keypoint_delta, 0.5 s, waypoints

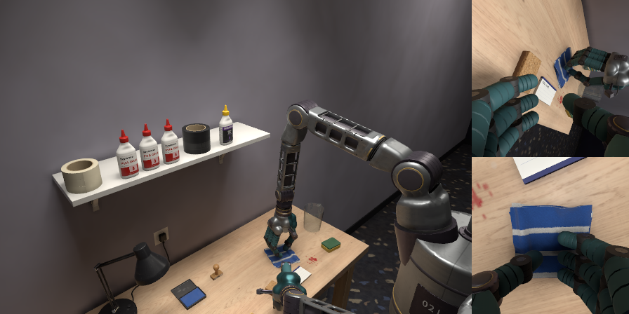R 241 1177 1354, 0 100 0, -93 0 -37, 25, tips 0 -28 232, 37 25 235, 0 25 235, -37 25 235. L 203 1065 1005, 4 57 82, 4 -82 57, 41, tips 0 36 232, 37 -34 235, 0 -33 235, -37 -34 235. Camera 2103, 0 42 91, 100 1 0

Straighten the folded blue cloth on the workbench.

R501505500504499502496499499t500499500i500500500m500500500r500500500 L500500500t500500500i500499500m500500500r500500500
